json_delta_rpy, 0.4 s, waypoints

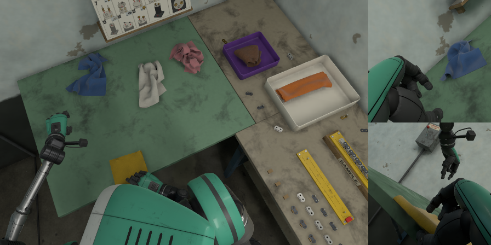R 300 1 831, 60 50 -62, 48 40 78, 19, tips 15 23 124, 15 71 125, 6 44 74, -10 40 66, -21 39 59. L 601 126 977, 40 -10 -91, -88 23 -42, 20, tips 15 -23 124, 15 -71 125, 6 -43 74, -10 -40 66, -21 -39 60. Base. Camera -14 -92 2042, 35 -17 -92, -45 -89 0

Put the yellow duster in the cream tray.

{"right": {"position": {"x": -2.1, "y": -3.2, "z": 0.7}, "grip": 0.10, "thumb": {"thumb_x": 0.0, "thumb_y": 7.4, "thumb_z": 0.7}, "index": {"index_x": 0.1, "index_y": -8.7, "index_z": 0.6}, "middle": {"middle_x": 0.0, "middle_y": 0.1, "middle_z": 0.2}, "ring": {"ring_x": -0.1, "ring_y": 0.6, "ring_z": 0.5}, "little": {"little_x": 0.4, "little_y": -0.6, "little_z": 0.7}}, "left": {"position": {"x": 0.0, "y": 0.5, "z": 0.1}, "thumb": {"thumb_x": 0.4, "thumb_y": -1.5, "thumb_z": 0.1}, "index": {"index_x": -0.5, "index_y": 0.5, "index_z": 0.0}, "middle": {"middle_x": -0.1, "middle_y": 0.1, "middle_z": 0.0}, "ring": {"ring_x": 0.0, "ring_y": -0.1, "ring_z": 0.0}, "little": {"little_x": 0.3, "little_y": 0.1, "little_z": 0.1}}, "base": {"forward": -0.2, "left": 0.2, "turn_left": 0.1}}
